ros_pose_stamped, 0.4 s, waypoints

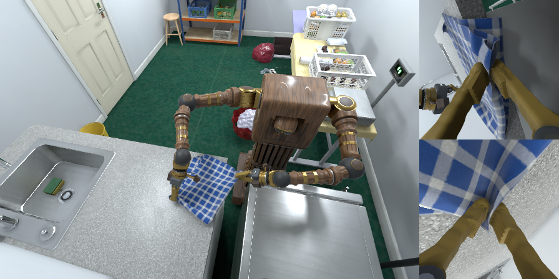R 607 -481 942, 57 -13 -81, 82 4 57, 3. L 434 -206 928, -13 -85 -50, 7 50 -86, 2. Camera 876 -213 1796, -58 -17 -79, -23 97 -4
right_pose: {position: {x: 0.6070, y: -0.4815, z: 0.9417}, orientation: {x: 0.673, y: 0.671, z: 0.164, w: 0.262}}
right_gripper: {position: 0.0033}
left_pose: {position: {x: 0.4339, y: -0.2063, z: 0.9280}, orientation: {x: -0.065, y: -0.864, z: 0.497, w: 0.039}}
left_gripper: {position: 0.0021}

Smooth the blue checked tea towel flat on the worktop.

right_pose: {position: {x: 0.6472, y: -0.4807, z: 0.9385}, orientation: {x: 0.662, y: 0.659, z: 0.164, w: 0.317}}
right_gripper: {position: 0.0204}
left_pose: {position: {x: 0.5105, y: -0.1816, z: 0.9284}, orientation: {x: -0.088, y: -0.862, z: 0.497, w: 0.048}}
left_gripper: {position: 0.0202}
